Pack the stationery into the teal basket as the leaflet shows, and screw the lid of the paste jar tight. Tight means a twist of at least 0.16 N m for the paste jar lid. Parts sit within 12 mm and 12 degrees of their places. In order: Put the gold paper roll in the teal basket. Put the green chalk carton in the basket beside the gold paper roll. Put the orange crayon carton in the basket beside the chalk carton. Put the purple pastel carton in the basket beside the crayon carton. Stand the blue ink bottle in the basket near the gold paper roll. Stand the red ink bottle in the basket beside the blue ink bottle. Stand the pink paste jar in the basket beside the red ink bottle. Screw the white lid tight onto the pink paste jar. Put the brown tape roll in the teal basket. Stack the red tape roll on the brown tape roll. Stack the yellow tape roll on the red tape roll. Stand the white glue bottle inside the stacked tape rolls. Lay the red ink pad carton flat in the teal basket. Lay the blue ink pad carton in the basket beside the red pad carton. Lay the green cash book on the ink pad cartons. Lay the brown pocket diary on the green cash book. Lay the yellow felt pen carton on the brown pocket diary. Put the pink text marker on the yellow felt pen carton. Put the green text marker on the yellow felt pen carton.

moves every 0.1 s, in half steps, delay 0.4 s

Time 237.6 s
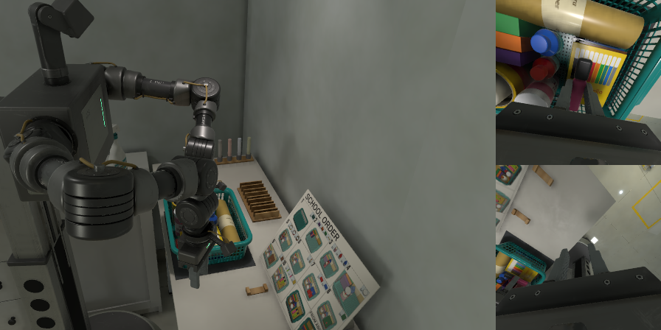C531 R474685425500600500467500406036e442594377 L463723521500600501527500404023e465625573

L499510503
hold
hold
hold
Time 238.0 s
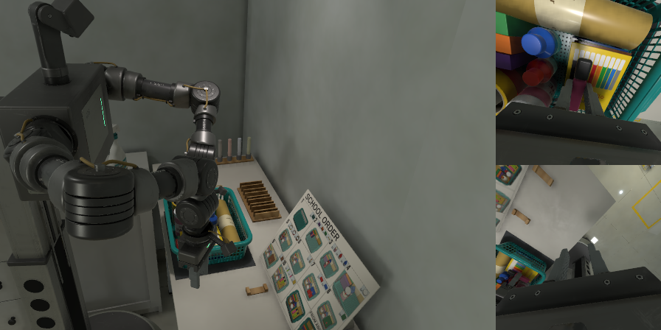C531 R474685424500600500467500406036e442594377 L463728520500600500527500404023e465627573

L500500500500500500515
L498500501500500500509
hold
hold
hold
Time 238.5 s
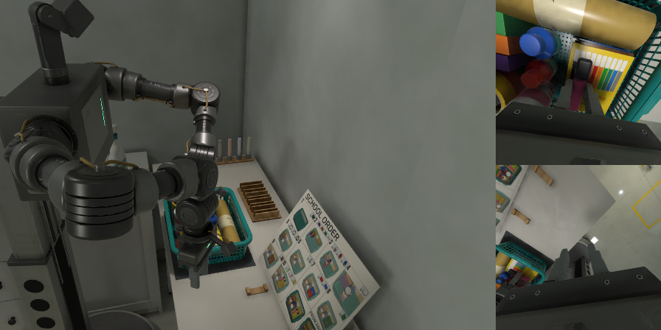C531 R474685424500600500467500406036e442594377 L463729521500600500527500404023e464628573

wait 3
L500492500
L500480500
L503460501
L504440503
L502414504
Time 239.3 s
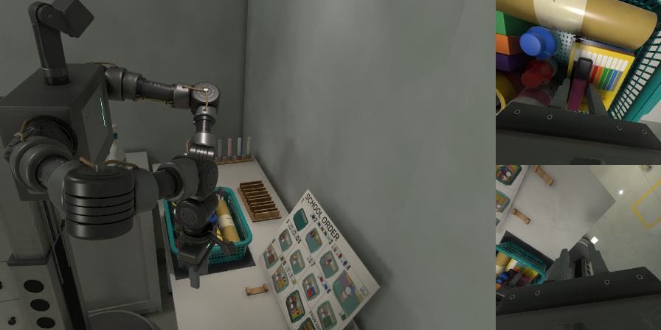C531 R474685425500600500467500406036e442594377 L463729521500600500527500404032e464628573

L497398504
L496388506500498500500
L495390516500492500500e492398520
L486406547501476502500e487400545
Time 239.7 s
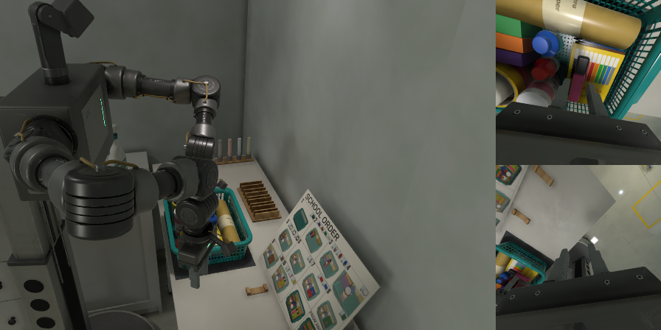C531 R474685424500600500467500406036e442594377 L464722521500600500527500404032e465623574

L475436575501458502500e484432571
L469478599501446502500e487478594
L468514606501440502500e488508600
L466528609501438502500
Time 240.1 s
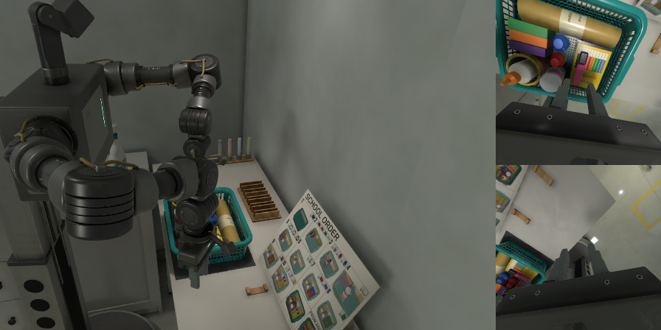C531 R474685424500600501467500406036e442594377 L463698523501600499531499405032e465606578

L465528608500438500500
L460526608500438500500
L459526608501440502500
L463526608501440502500
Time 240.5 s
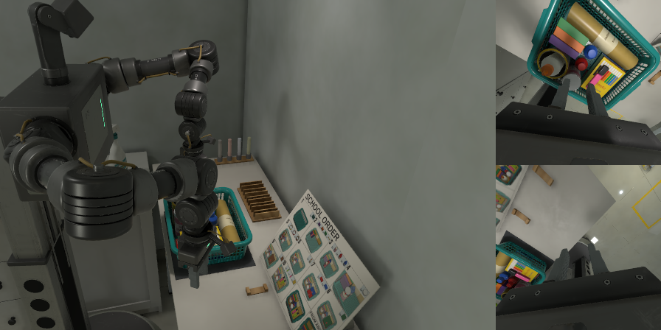C531 R474685425500600500467501406036e442594377 L457694543500600500564500423032e462599595

L469524608500438500500e443518605
L470526609500438500500e434516603
L471526607500440500500
L467526607501440502500
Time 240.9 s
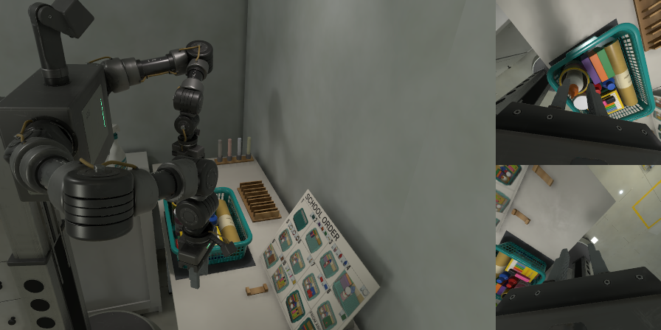C531 R474685424500600501467501406036e442594377 L450699562500600500588500453032e456604617

L468526608501438502500
L465526612500438500500
L467528611502440499500
L467528611502438499500
